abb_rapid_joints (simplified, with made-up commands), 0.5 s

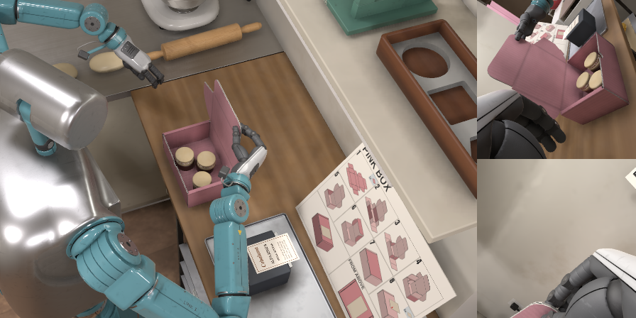R joints 36 45 -47 124 9 -25 137, 483 -43 1162, 19 98 0, 98 -19 -6, 0, tips 15 41 124, 21 52 125, 3 53 125. L joints 68 88 -72 123 107 -38 -50, 409 291 1061, 30 -6 -95, -35 92 -17, 36, tips 15 -21 124, 21 -72 125, 4 -72 125. Torso joints 380. Base. Camera -64 -740 2353, 35 44 -83, 83 -55 6
T_ROB_R: MoveAbsJ [35.8,44.6,-47.5,124.3,8.9,-24.6,136.6], v10, fine, tool0;
T_ROB_R: g_MoveTo 0.0;
T_ROB_R: Set_thumb [15.1,40.9,124.1];
T_ROB_R: Set_index [21.1,52.3,125.0];
T_ROB_R: Set_middle [2.9,53.4,125.2];
T_ROB_L: MoveAbsJ [67.7,87.9,-72.4,122.9,106.8,-37.8,-50.1], v10, fine, tool0;
T_ROB_L: g_MoveTo 36.3;
T_ROB_L: Set_thumb [15.0,-21.1,124.0];
T_ROB_L: Set_index [21.2,-72.4,125.2];
T_ROB_L: Set_middle [4.1,-72.5,125.1];
Set_torso [379.7];
Set_base [0.0,0.0,0.0];

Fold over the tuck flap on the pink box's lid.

T_ROB_R: MoveAbsJ [32.8,43.7,-45.9,123.1,3.6,-19.0,133.6], v30, fine, tool0;
T_ROB_R: g_MoveTo 0.4;
T_ROB_R: Set_thumb [19.6,71.4,108.3];
T_ROB_R: Set_index [19.4,32.4,115.1];
T_ROB_R: Set_middle [4.5,41.6,119.4];
T_ROB_L: g_MoveTo 36.4;
T_ROB_L: Set_thumb [14.9,-21.1,124.0];
T_ROB_L: Set_index [21.6,-73.1,125.6];
T_ROB_L: Set_middle [4.1,-72.6,125.0];
Set_base [-0.1,-0.1,0.0];
